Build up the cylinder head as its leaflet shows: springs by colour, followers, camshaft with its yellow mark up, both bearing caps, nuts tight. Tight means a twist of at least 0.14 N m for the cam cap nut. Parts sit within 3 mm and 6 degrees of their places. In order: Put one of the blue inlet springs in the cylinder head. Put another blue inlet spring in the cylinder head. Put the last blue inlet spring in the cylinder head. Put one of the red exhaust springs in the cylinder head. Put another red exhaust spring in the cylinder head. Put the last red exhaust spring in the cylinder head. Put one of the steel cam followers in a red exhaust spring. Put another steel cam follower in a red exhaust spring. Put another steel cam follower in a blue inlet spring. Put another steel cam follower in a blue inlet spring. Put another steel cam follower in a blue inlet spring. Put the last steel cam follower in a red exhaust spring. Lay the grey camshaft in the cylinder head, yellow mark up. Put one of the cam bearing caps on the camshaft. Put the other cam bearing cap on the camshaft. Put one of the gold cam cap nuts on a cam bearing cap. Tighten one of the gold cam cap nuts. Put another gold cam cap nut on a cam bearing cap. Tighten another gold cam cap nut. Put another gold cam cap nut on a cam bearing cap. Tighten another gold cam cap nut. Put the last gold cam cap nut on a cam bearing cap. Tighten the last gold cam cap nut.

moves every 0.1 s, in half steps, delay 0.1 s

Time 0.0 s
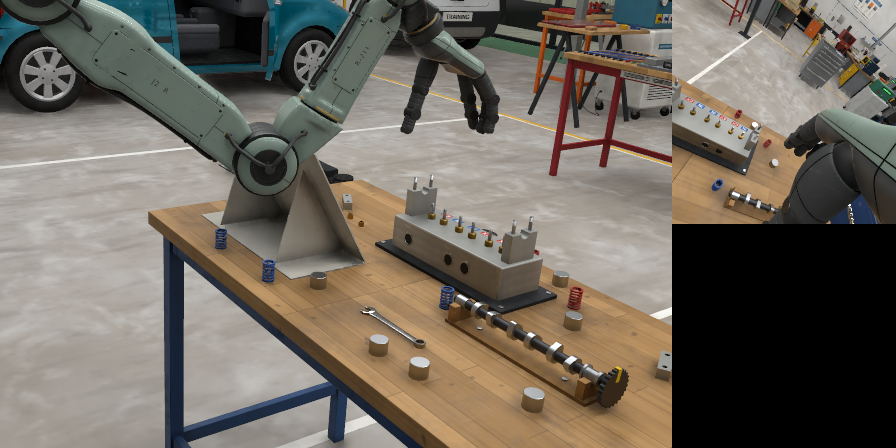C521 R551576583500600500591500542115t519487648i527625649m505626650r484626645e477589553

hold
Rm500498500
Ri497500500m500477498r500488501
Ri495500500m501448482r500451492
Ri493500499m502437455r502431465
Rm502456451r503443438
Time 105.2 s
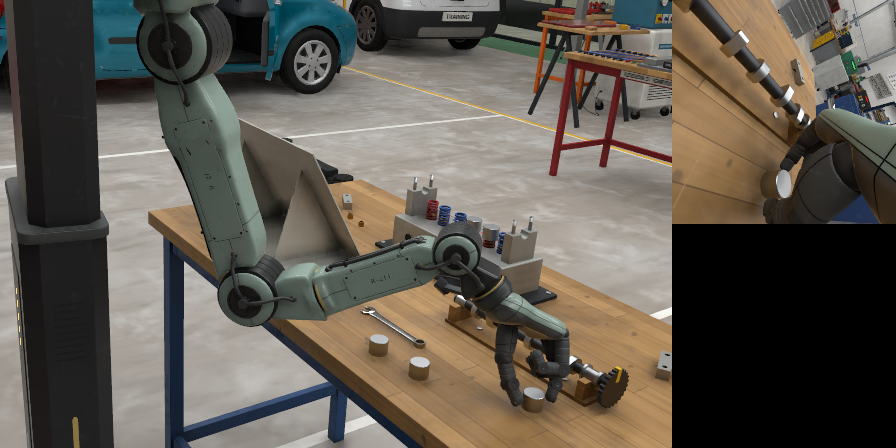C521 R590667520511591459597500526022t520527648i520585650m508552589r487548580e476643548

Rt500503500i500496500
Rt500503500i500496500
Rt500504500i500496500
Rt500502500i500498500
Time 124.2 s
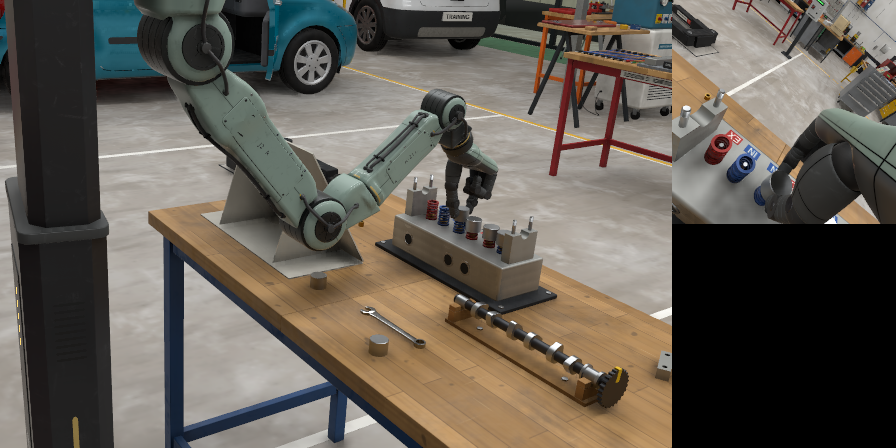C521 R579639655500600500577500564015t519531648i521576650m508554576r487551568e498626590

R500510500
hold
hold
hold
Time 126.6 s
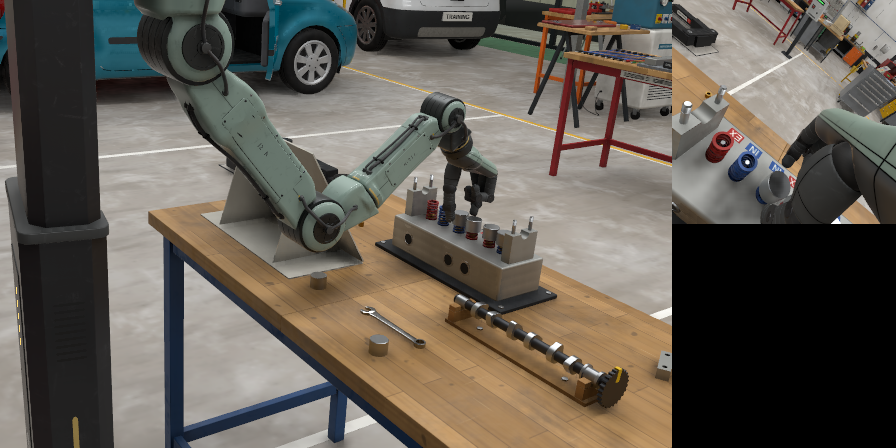C521 R579639655500600500577500564034t519519649i520593650m508552589r487548580e498626589

R491446478500498500500
R480458448
R471480422
R464498409
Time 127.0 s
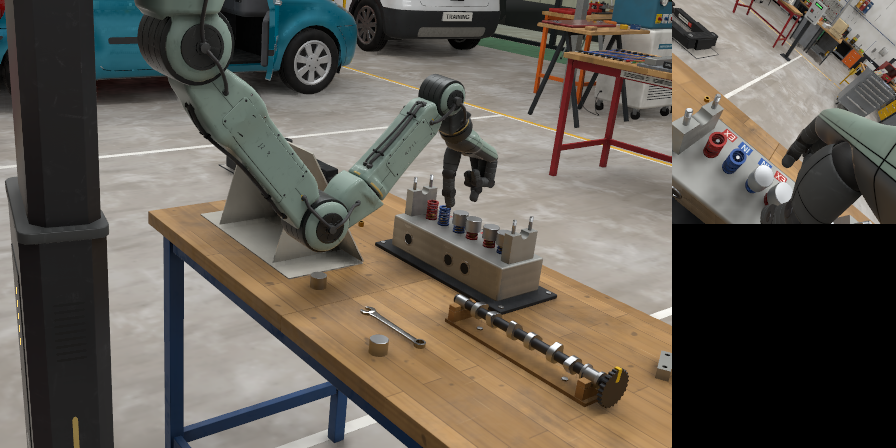C521 R576630647501600501576499565034t520519649i520593650m508552589r487548580e499626588

R464506409
R464514409
R466518410
R466522410497498501500
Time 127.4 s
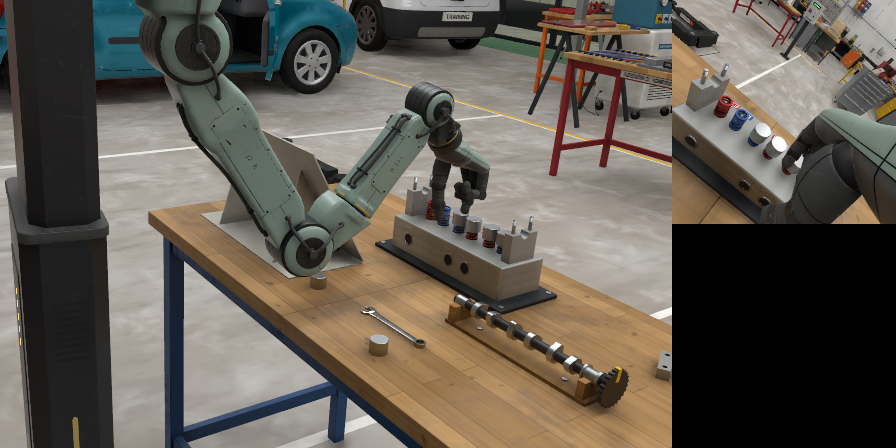C521 R568631627501600501576499565034t520519649i520593650m508552589r487548580e493633578

R466524410499496502500
R466528411499496502500
R463530413497496501500
R465534413497496501500
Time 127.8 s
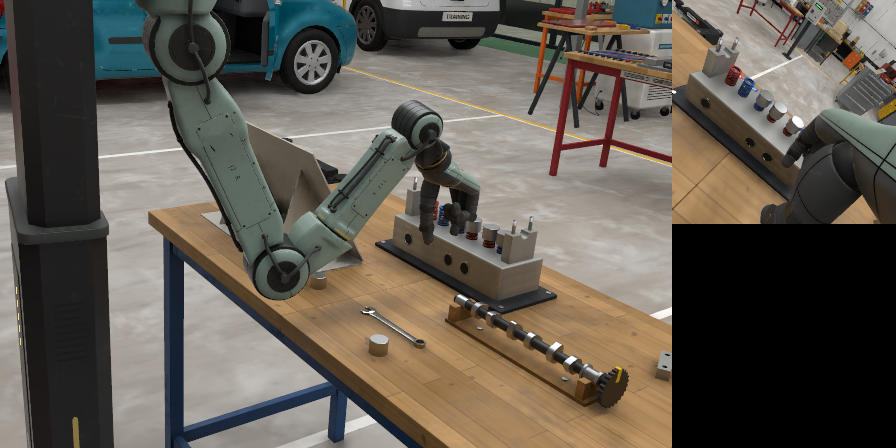C521 R560636608501600501575499567034t520519649i520593650m508552589r487548580e484640566

R467536414499496502500
R468536412499496502500
R466534411497496501500
R464532411497496501500
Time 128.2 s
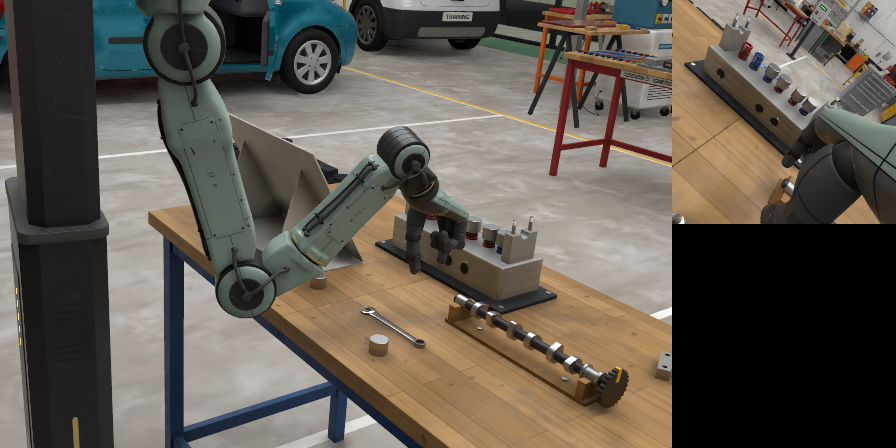C521 R553644588501600501572499569034t520519649i520593650m508552589r487548580e472644557

R461530414499496502500
R457530417499496502500
R454528420
R448528426
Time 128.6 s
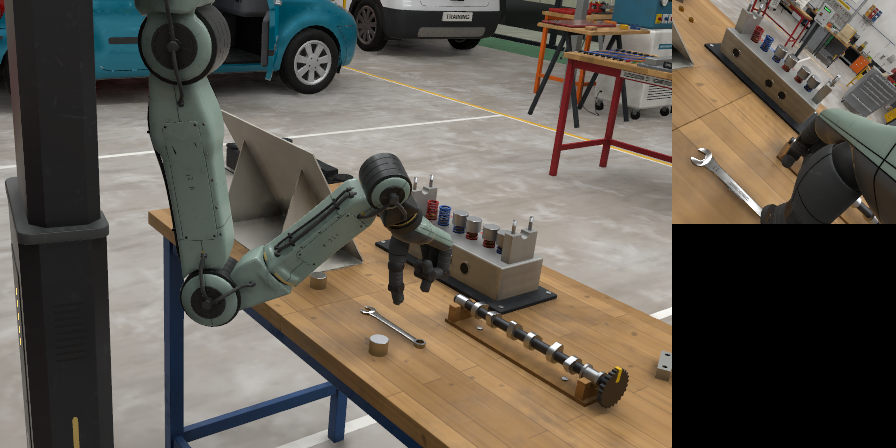C521 R544650570501600501570498571034t520519649i520593650m508552589r487548580e460647553

R445528434
R454532450
R470538466
R483544483
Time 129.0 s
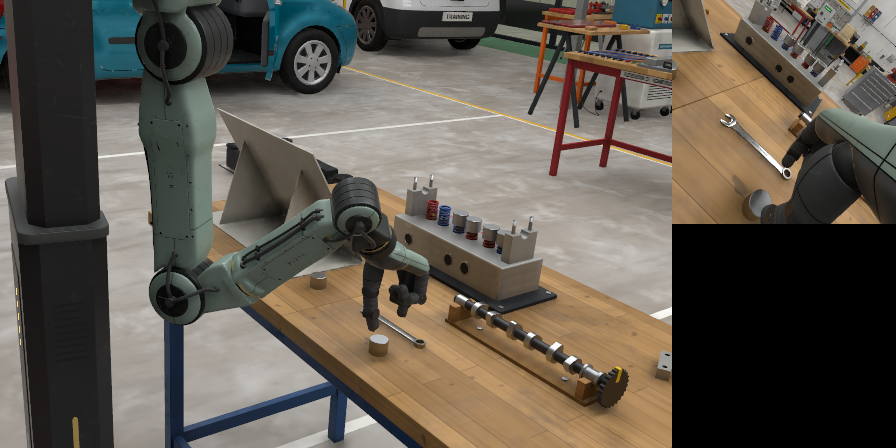C521 R533657557501600501570498571034t520519649i520593650m508552589r487548580e447647553

R491544495
R496538499
R497528501
R497516501
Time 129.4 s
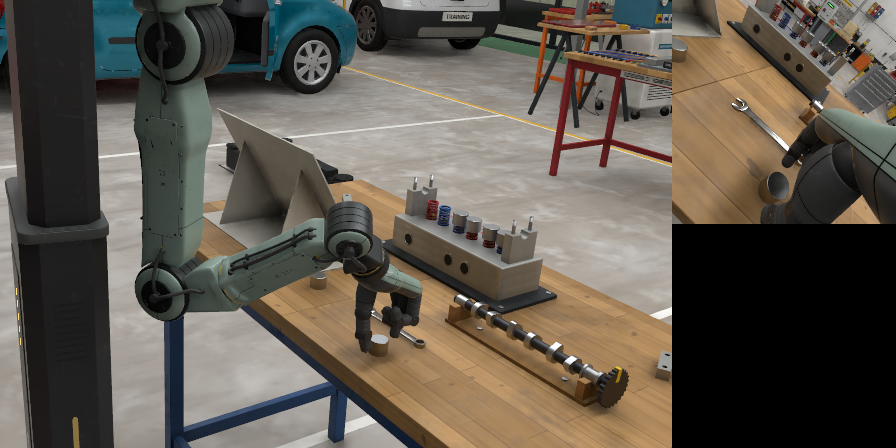C521 R531666555500600501570499571034t520519649i520593650m508552589r487548580e441647556

hold
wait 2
Rt500503500i500496500
R501498498t500505500i500495500
Ri500495500
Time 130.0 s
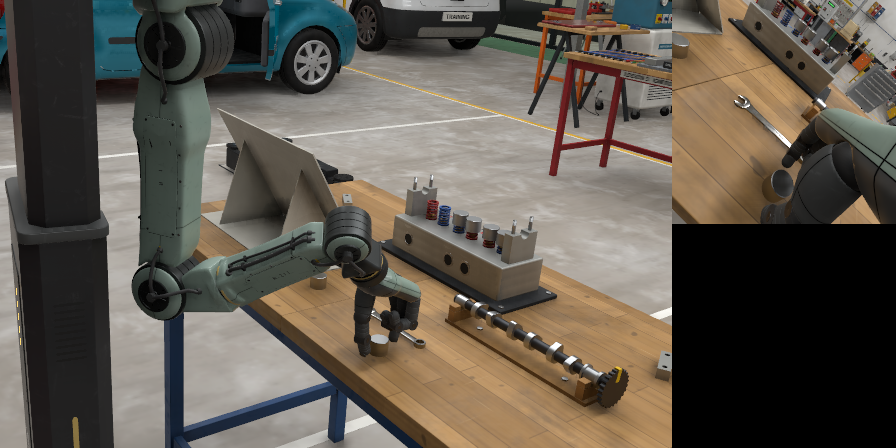C521 R531667556500600500570500571033t520520649i520592650m508552589r487548580e440647556

Rt500504500i500495500
Rt500504500i500495500
Rt500504500i500495500
Rt500504500i500495500
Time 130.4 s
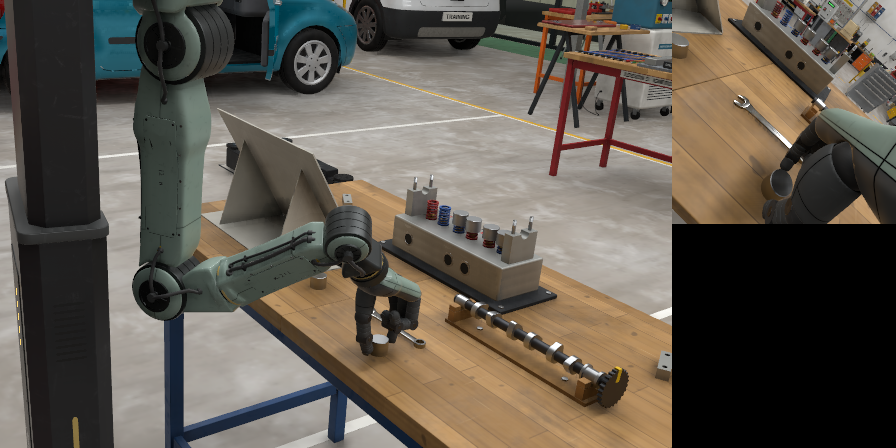C521 R531667555500600500570500571024t520525649i520586650m508552589r487548580e440647556

Rt500504500i501495500
Rt500504500i501495500
Rt499504500i500495500
Rt500501500i500498500
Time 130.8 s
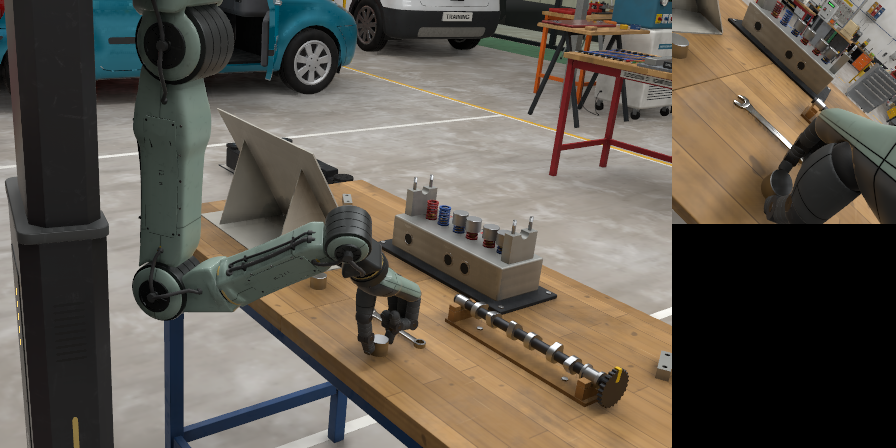C521 R531667555500600500570500571017t520530649i521580650m508552589r487548580e440647556

Rt501508498i501492498m500500499r500500498
Rt501515496i502485495m500500496r500500496
Rt502519495i503481494
Rm500500496r500500496
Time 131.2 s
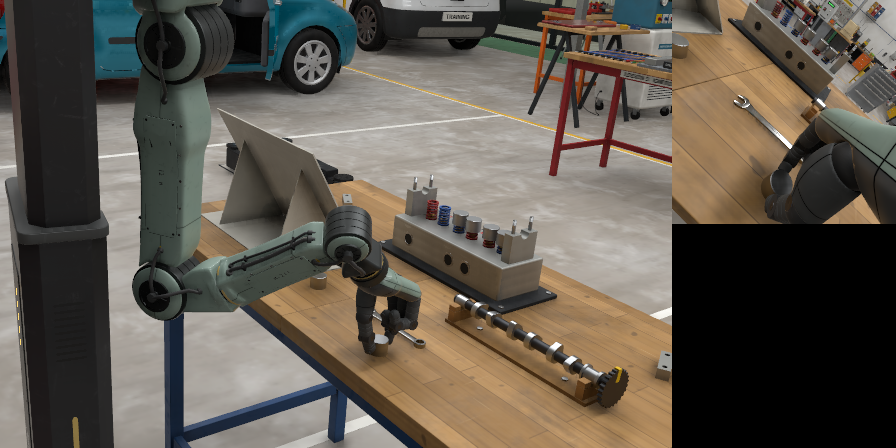C521 R531667555500600500570500571015t520531649i521578650m508553588r487548578e440647556

Rt502520495m500500496r500500497
Rm500500496r500500497
Rm500500496r500501497
hold
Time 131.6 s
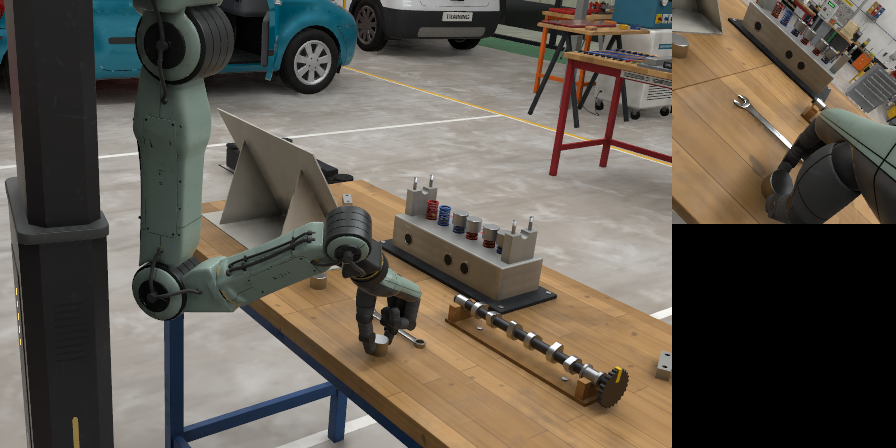C521 R531667555500600500570500571014t519532649i521578650m508553582r487548573e440647556

Rt503519495m500500496r500501497
hold
Rm500501497r500501497
hold
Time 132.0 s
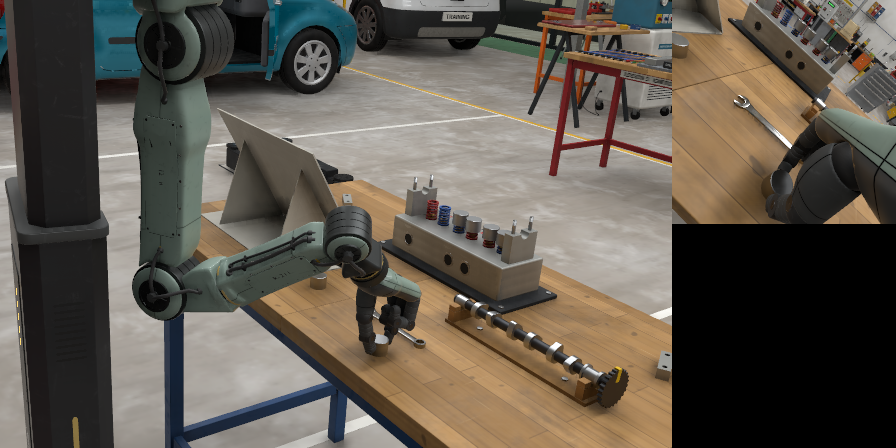C521 R531667555500600500570500571014t519532649i521578650m508553578r487550570e440647556

hold
R500486500r500502499
R501472503
R504456506
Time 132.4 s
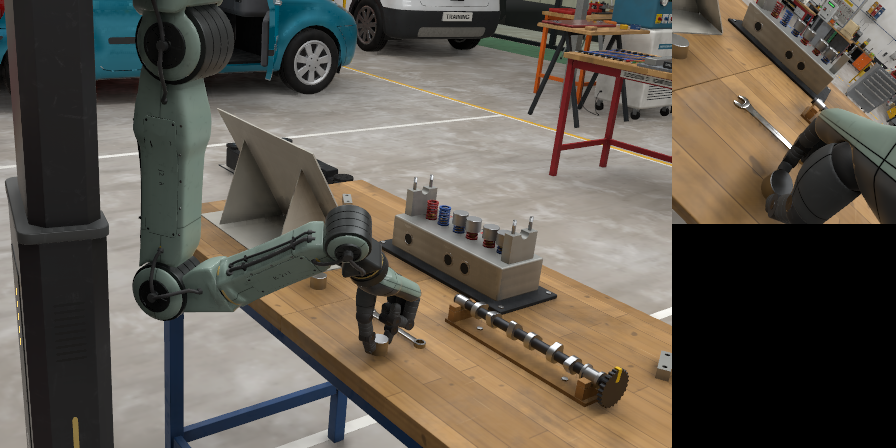C521 R531666555500600500570500571015t519532649i521578650m508554576r487551568e440647556

R508442513
R525444537499500502500
R540456561
R548468574
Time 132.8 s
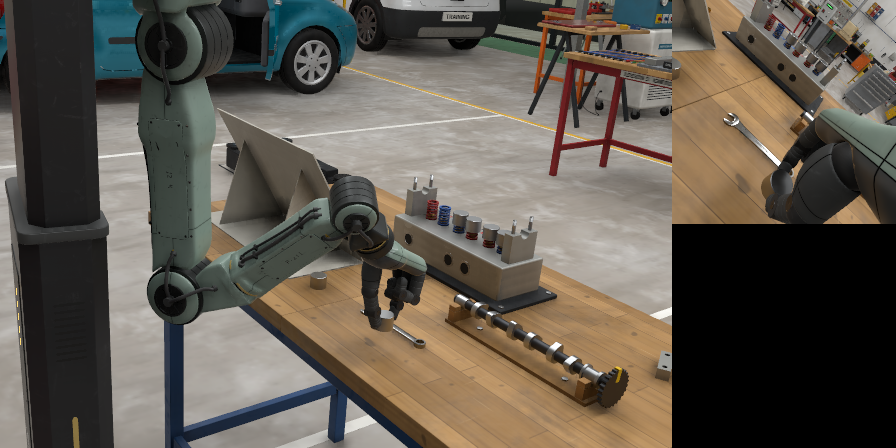C521 R534655559500600500570500571015t519532649i521578650m508554576r487552567e448647553

R548474579
R543472581
R536468583t504519495
R530468583
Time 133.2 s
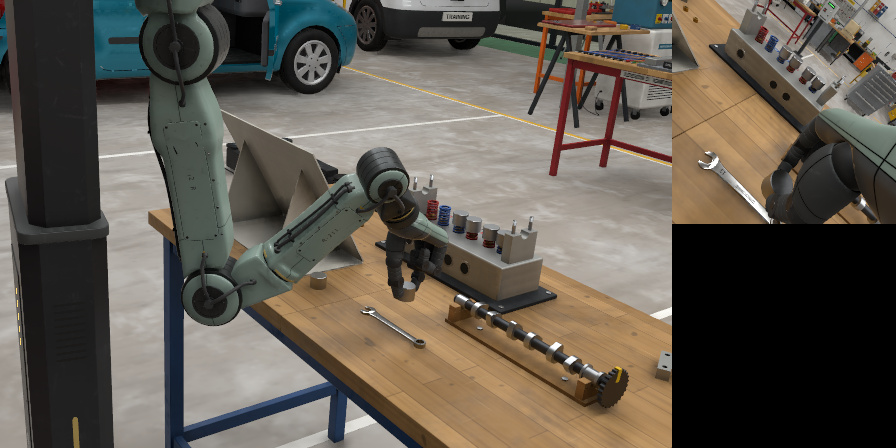C521 R544648576499600499570501571015t519532649i521578650m508554576r487552567e461646553

R527468586503498499500
R526468588
R526470588
R524470587
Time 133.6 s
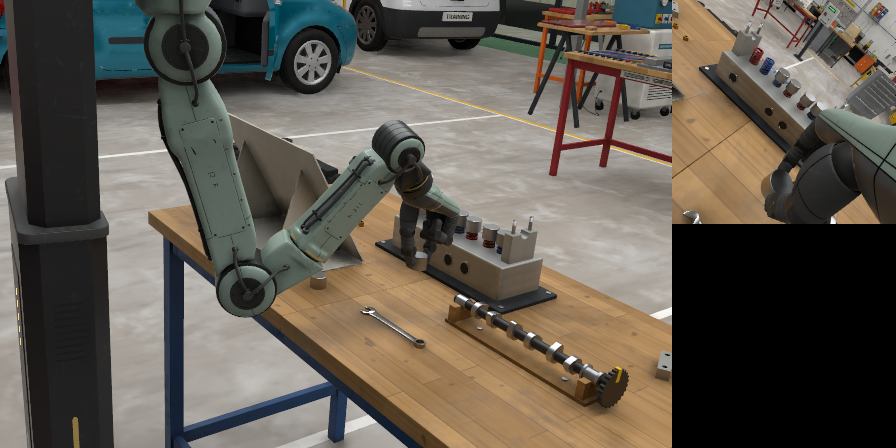C521 R550641595499600500570501572015t520532649i521578650m508554576r487552567e473644559

R522468588501498498500
R522466588
R524466587503498499500
R526470588
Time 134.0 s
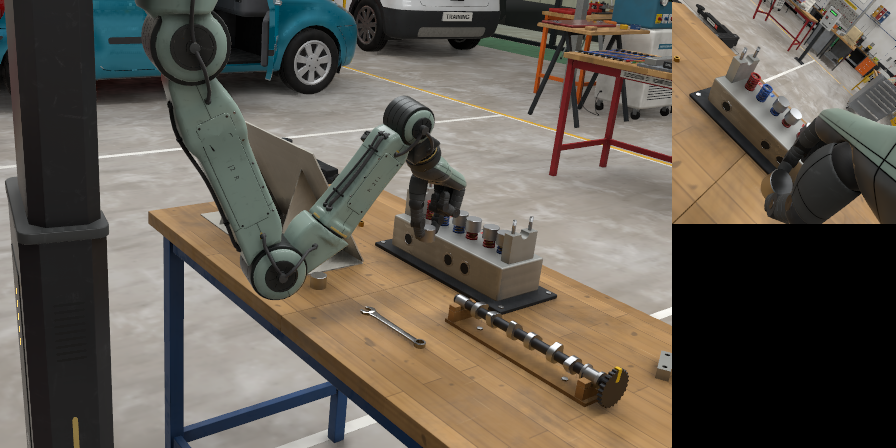C521 R556634615500600499569501572015t520532649i521578650m508554576r487552567e484639569

R526476588
R526480588501498498500
R525484590
R527490590
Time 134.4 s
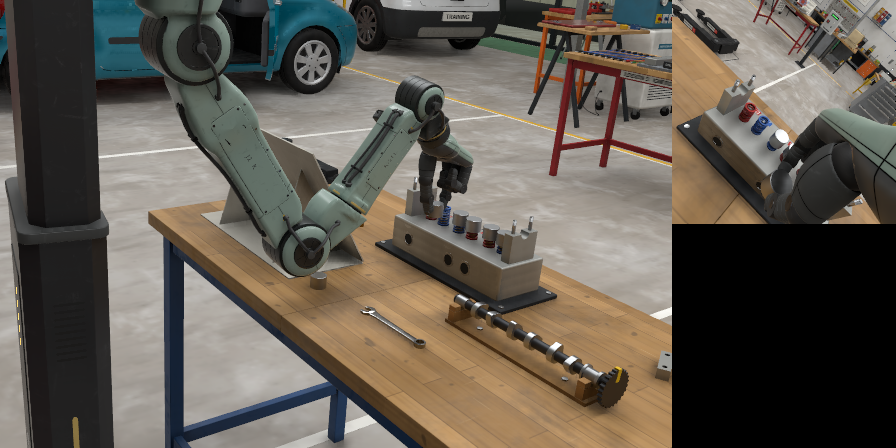C521 R561628634500600500568501573015t520532649i521578650m508554576r487552567e492633580

R527496590
R527498584
R526500577503500499500
R520502562
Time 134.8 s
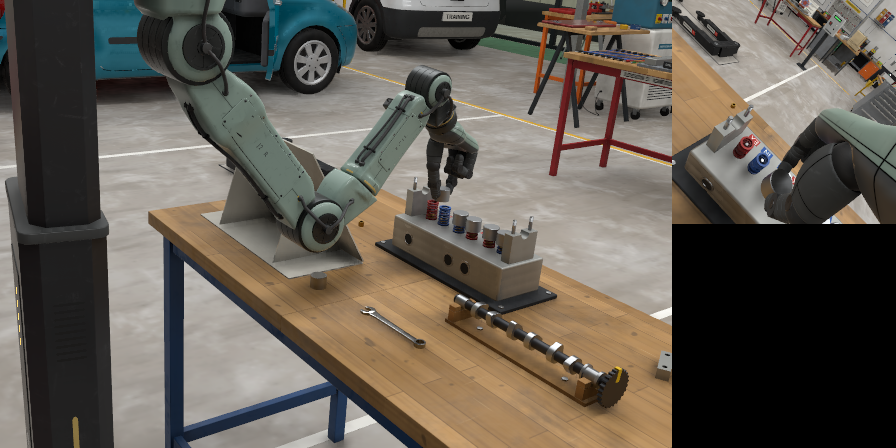C521 R567627654499600499568501573015t521532649i521578650m508554576r487552567e498626591

R514508545
R510520527
R506528513
R501530503
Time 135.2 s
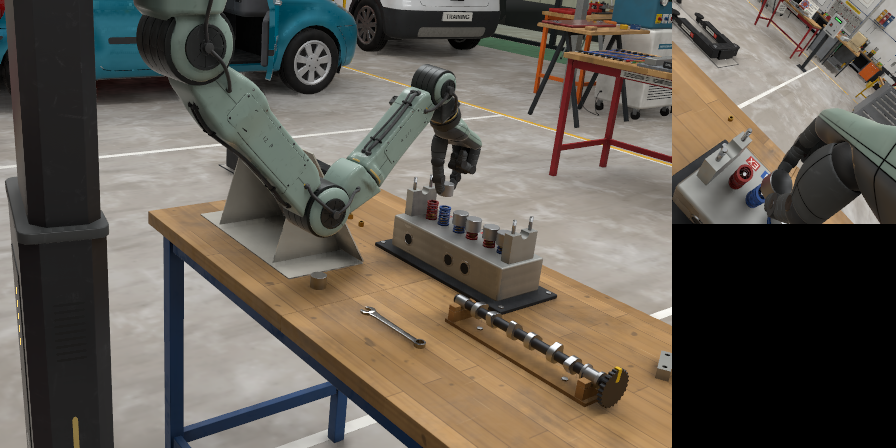C521 R571629665499600500568501573015t521532649i521578650m508554576r487552567e499622596

R501526498
R501514498
hold
hold
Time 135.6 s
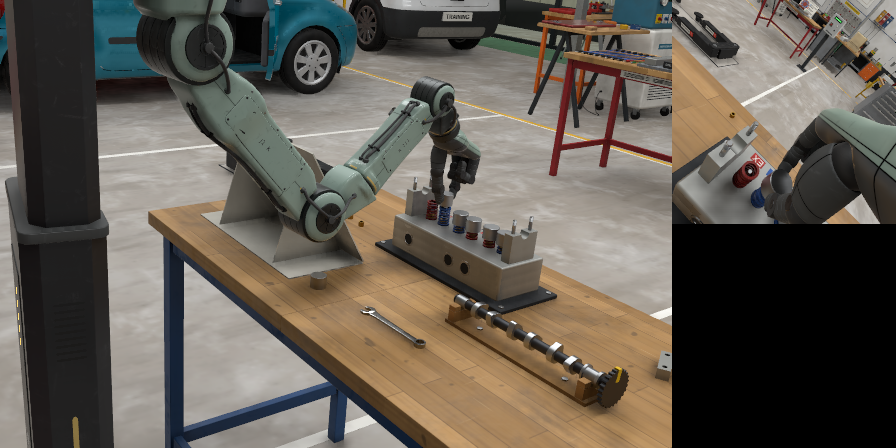C521 R571634665500600500568500573015t521532649i521578650m508554576r487552567e498624595

R501502496
R502502494
R502502494
R501504498
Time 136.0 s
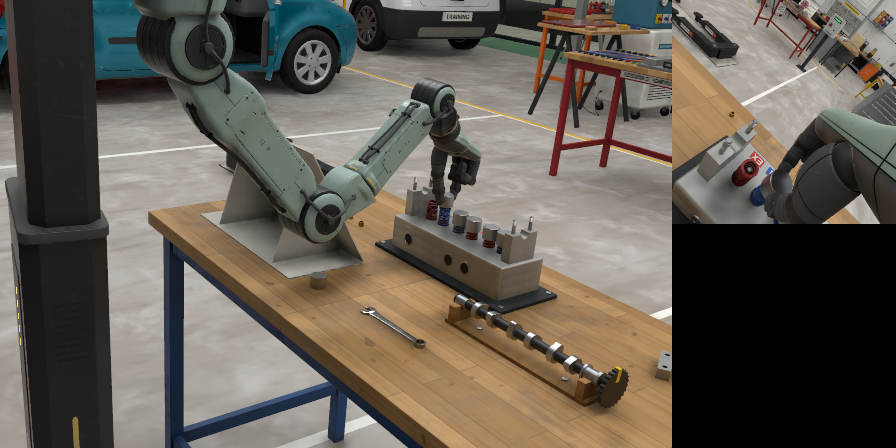C521 R571635665500600500568500573015t521532649i521578650m508554576r487552567e497624594

R500508500
R500510500
R500512500
R500514500
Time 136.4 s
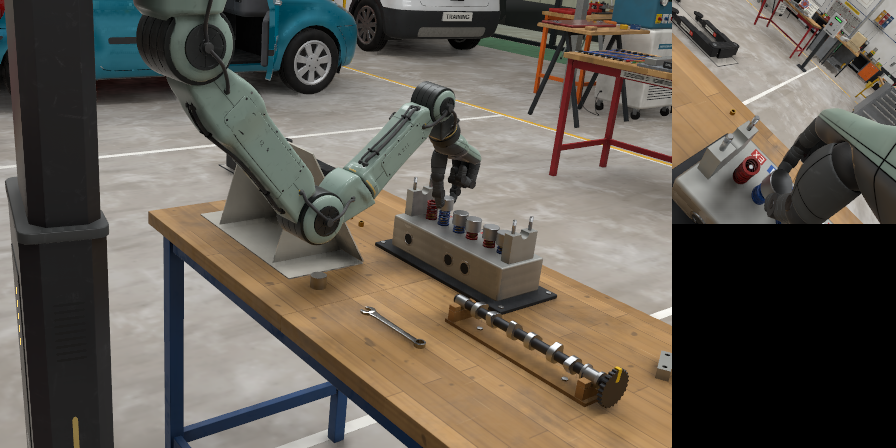C521 R571637665500600500568500573015t521532649i521578650m508554576r487552567e497625594

R500516500
R499514502
R499512502
R500510500
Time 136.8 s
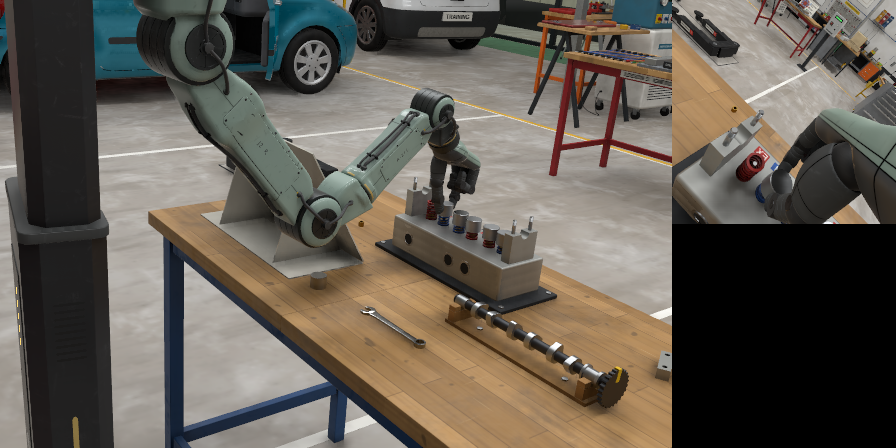C521 R571640665500600500568500573015t521532649i521578650m508554576r487552567e496626593

hold
hold
hold
Rt501510498i501491498
Rt501500500i500499500
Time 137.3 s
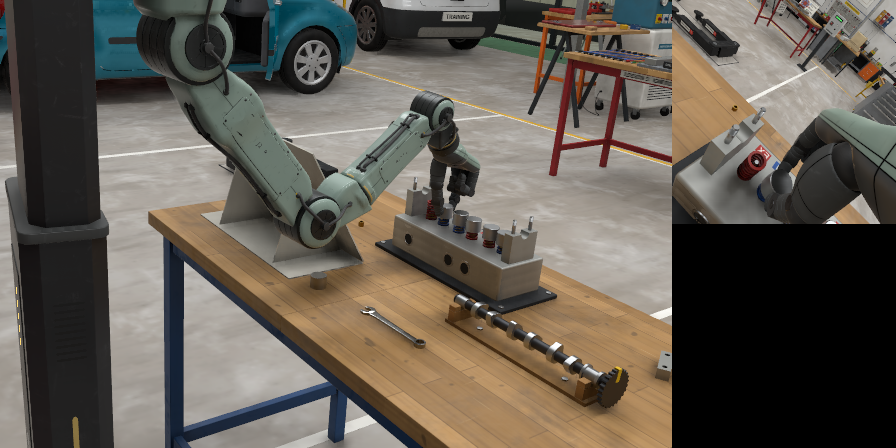C521 R571641665500600500568500573015t521532649i521578650m508554576r487552567e496626593

Rt500499500i500501500
hold
Rt500500499i500500499
Rt500499500i500501500
Rt500496500i500505500m500500501r500500501
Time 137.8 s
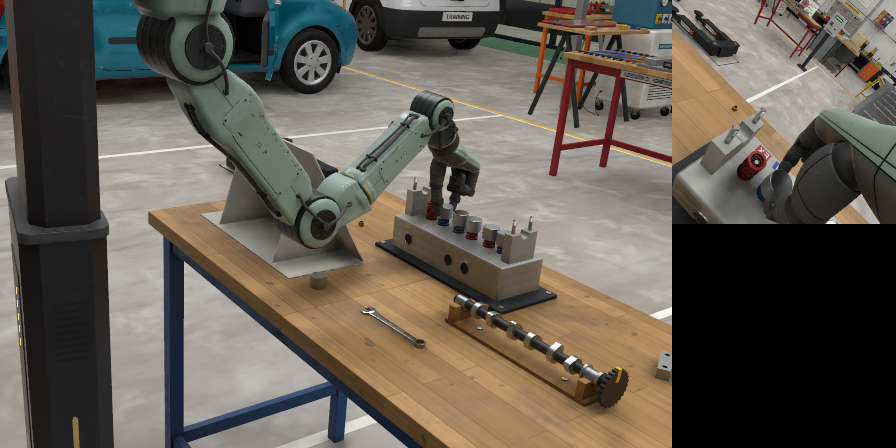C521 R571641665500600500568500573018t521530648i521580650m508554576r487552567e496626593

Rt499491500i499510500m500499506r500498505
Rt499490500i499511500m500500507r500499506
Rt499494500i499507500m500500507r500499506
Rm500500507r500499506
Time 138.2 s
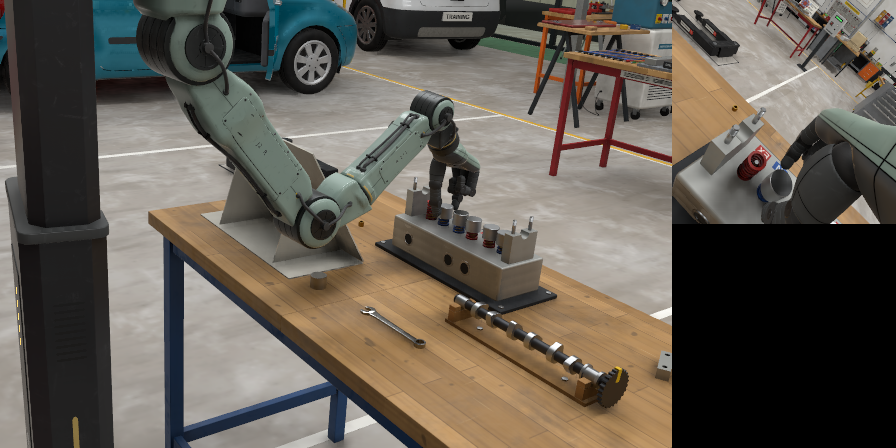C521 R571641665500600500568500573032t520520649i520591650m508553582r487551572e496626593

Rm500499506r500498505
Rr500498504
hold
hold
R498488499r500500501
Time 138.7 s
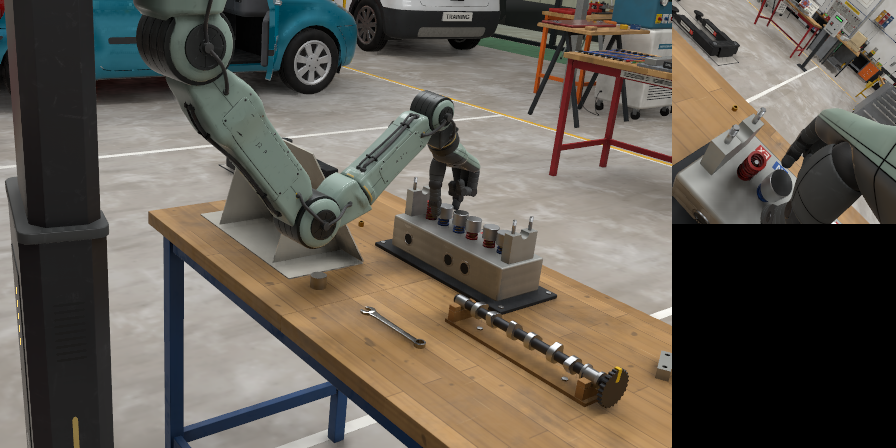C521 R571641665500600500568500573034t519519649i520592650m508552589r487548579e496626593

R499474497
R495458490
R488450479499496502500
R473462456499488502500
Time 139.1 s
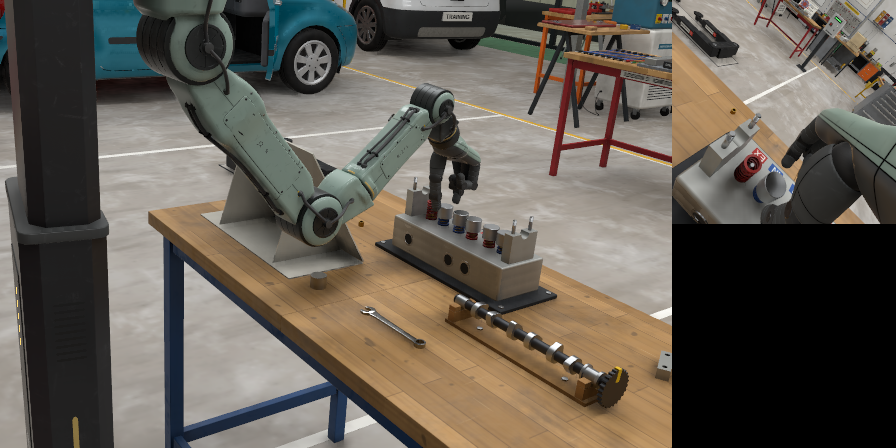C521 R571636664500600500568500573034t519519649i520592650m508552589r487548580e497625593

R456482431500480500500
R448500420500478500500
R445510421499478502500
R440520430499480504500
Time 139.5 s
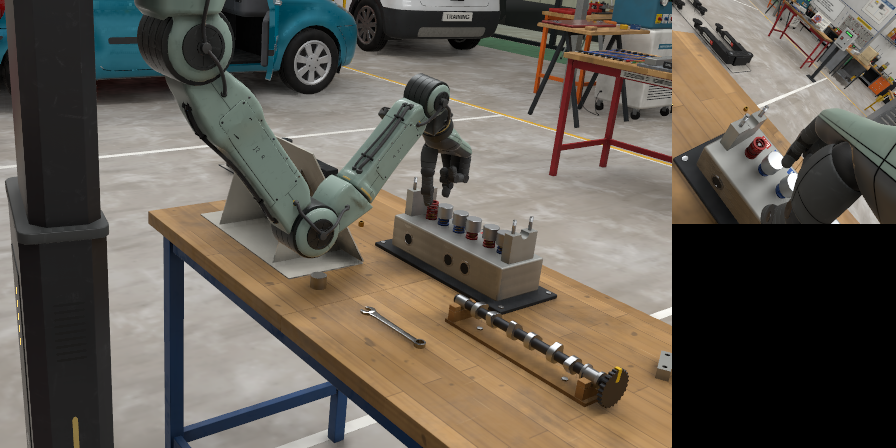C521 R562631651501600501559499581034t519519649i520592650m508552589r487548580e494630586

R435528437497480503500
R432534442497480501500
R427536449499480502500
R423540454499482502500
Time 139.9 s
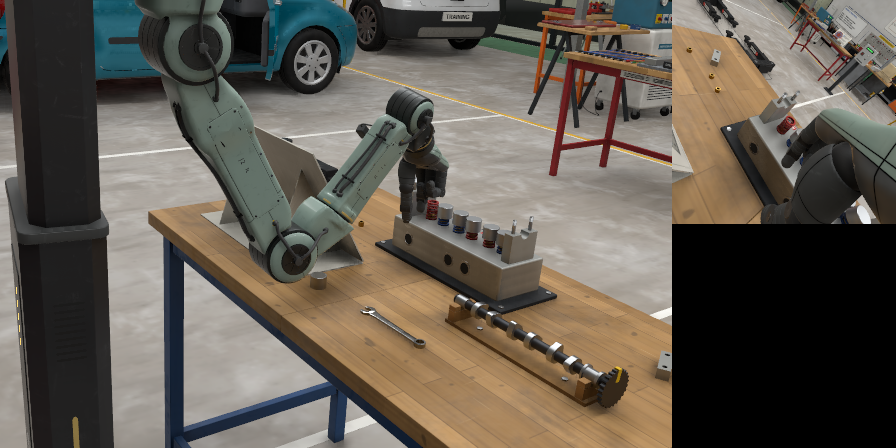C521 R548636637501600500546499589034t519519649i520592650m508552589r487548580e484638576

R423542460499482502500
R420544463499482504500
R420544463499484504500
R419540465499488502500
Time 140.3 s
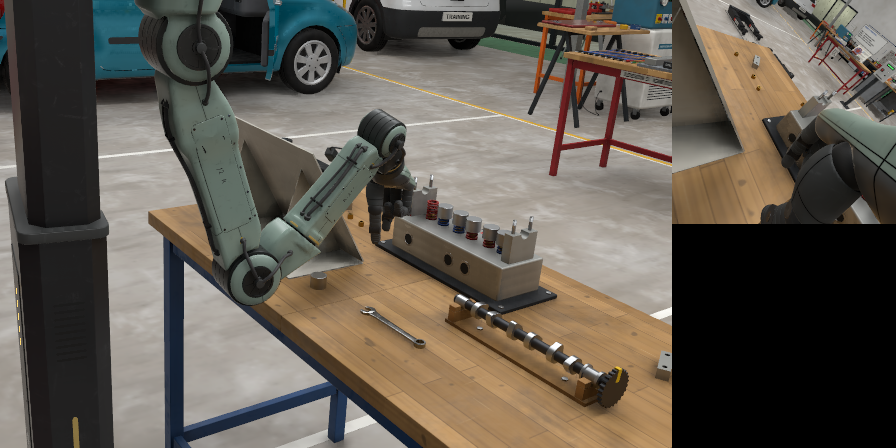C521 R531645628500600501533499594034t519519649i520592650m508552589r487548580e469644566

R418534469499490502500
R418530475
R424530481
R445534489
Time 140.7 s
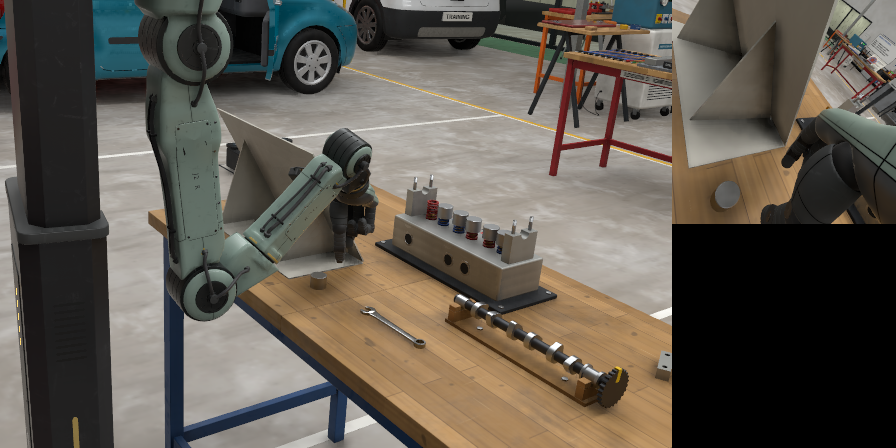C521 R513652621500600500526500597034t519519649i520592650m508552589r487548580e451647556

R464540494
R480544495
R491544497500500500500
R496538499
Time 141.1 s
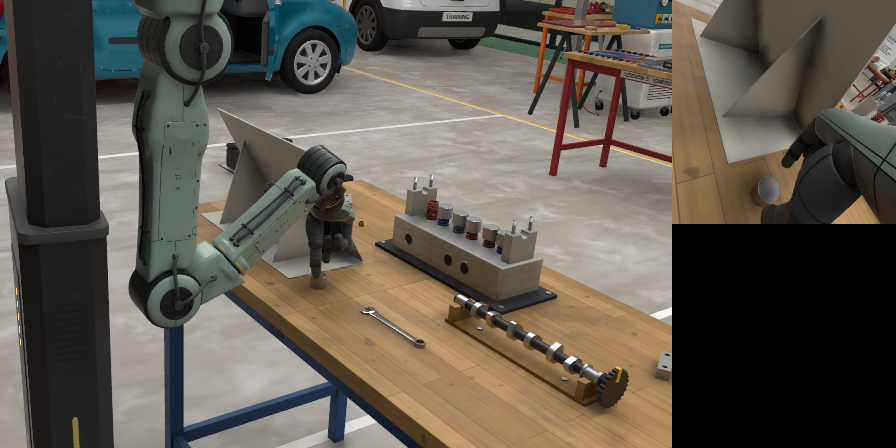C521 R504661619499600500526500597034t519519649i520592650m508552589r487548580e439647549

R497528501
R498514499
hold
hold
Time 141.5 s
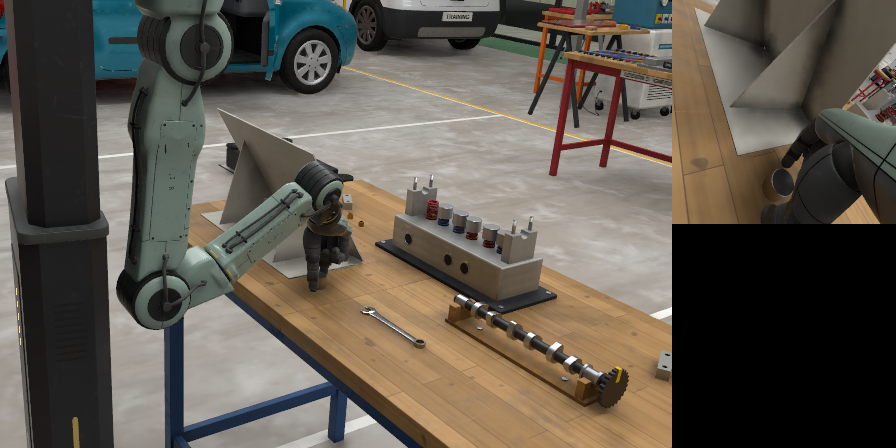C521 R503667619499600500526500597034t519519649i520592650m508552589r487548580e435647546

hold
R501500503t500502500i500499500
R503498503t500505500i500496500
hold
R500500500t500504500i500496500
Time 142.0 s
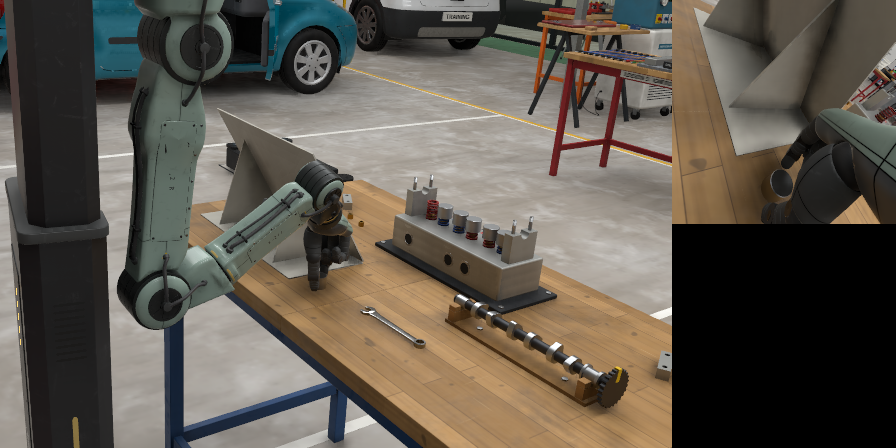C521 R504667619500600500526500597029t519522649i520590650m508552589r487548580e435647546

Rt500504500i500496500
Rt500504500i500496500
Rt500504500i500496500
Rt500504500i500496500
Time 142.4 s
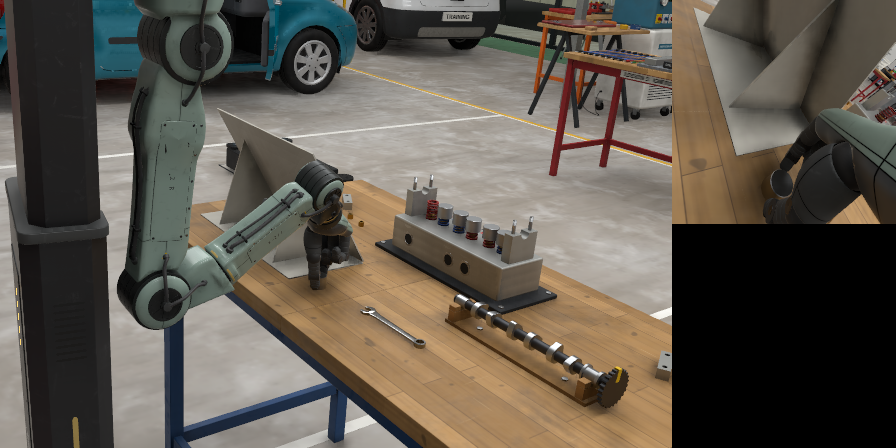C521 R504667619499600500526500597022t520527649i520585650m508552589r487548580e435647546

Rt500504500i500496500
Rt500504500i500495500
Rt500504500i500495500
Rt499500500i501495500
